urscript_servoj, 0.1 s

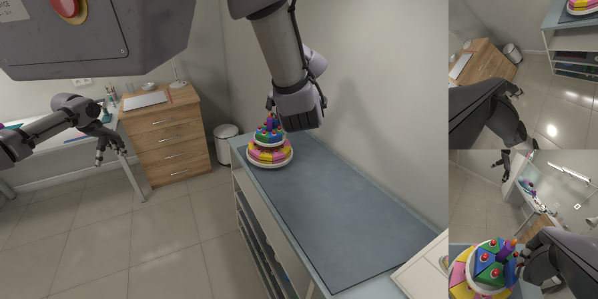R joints 14 17 90 57 -95 -73, 471 -267 192, 0 5 -100, 17 98 5, 5, tips 15 36 125, 21 56 126, 5 56 125, -12 43 56, -28 40 50. L joints -46 13 135 6 -72 6, 167 305 173, -33 4 -94, -94 5 34, 96, tips 15 12 123, 26 -105 124, 5 -106 125, -16 -106 122, -40 -102 103. Torso joints 679. Base. Camera -325 -279 604, 78 24 -58, 22 -97 -11
servoj([0.2516, 0.3002, 1.5742, 0.9874, -1.6639, -1.2746]) # right
rq_move(243) # right
set_thumb([0.015, 0.036, 0.125]) # right
set_index([0.021, 0.056, 0.126]) # right
set_middle([0.005, 0.056, 0.125]) # right
set_ring([-0.012, 0.043, 0.056]) # right
set_little([-0.028, 0.040, 0.050]) # right
servoj([-0.8010, 0.2205, 2.3620, 0.0997, -1.2499, 0.1005]) # left
rq_move(0) # left
set_thumb([0.015, 0.012, 0.123]) # left
set_index([0.026, -0.105, 0.124]) # left
set_middle([0.005, -0.106, 0.125]) # left
set_ring([-0.016, -0.106, 0.122]) # left
set_little([-0.040, -0.102, 0.103]) # left
set_torso([0.679])
set_base([0.000, 0.000, 0.0000])

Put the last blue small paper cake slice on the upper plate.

servoj([0.2546, 0.2881, 1.5354, 0.9763, -1.6609, -1.2905]) # right
rq_move(255) # right
set_thumb([0.017, 0.048, 0.121]) # right
set_index([0.020, 0.049, 0.123]) # right
set_middle([0.005, 0.052, 0.123]) # right
set_ring([-0.012, 0.042, 0.056]) # right
